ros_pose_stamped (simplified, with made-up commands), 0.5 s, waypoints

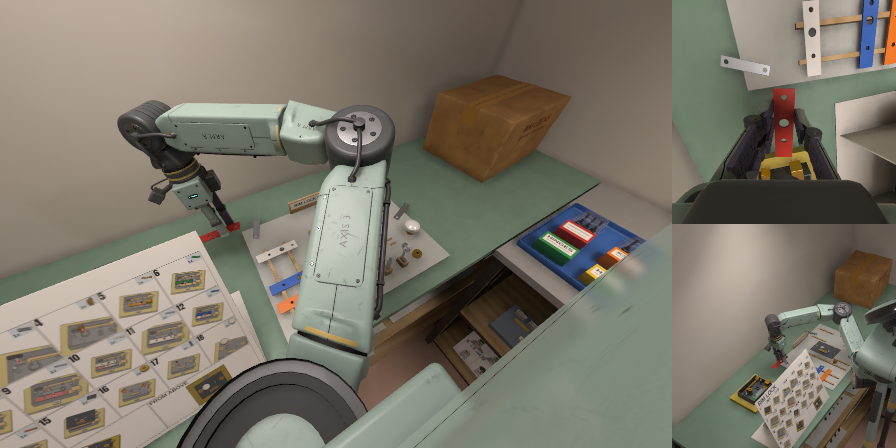R 700 3 104, -13 -12 -98, -98 15 12, 26. Base. Head -30 48. Camera 224 -39 543, 58 -34 -74, -50 -87 0
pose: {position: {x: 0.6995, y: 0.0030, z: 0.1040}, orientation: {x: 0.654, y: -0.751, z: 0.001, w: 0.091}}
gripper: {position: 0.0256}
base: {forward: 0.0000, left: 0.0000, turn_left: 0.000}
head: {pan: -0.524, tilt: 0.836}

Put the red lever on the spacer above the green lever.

pose: {position: {x: 0.6877, y: 0.1672, z: 0.1008}, orientation: {x: 0.700, y: -0.709, z: -0.053, w: 0.063}}
gripper: {position: 0.0205}
base: {forward: -0.0001, left: 0.0000, turn_left: 0.000}
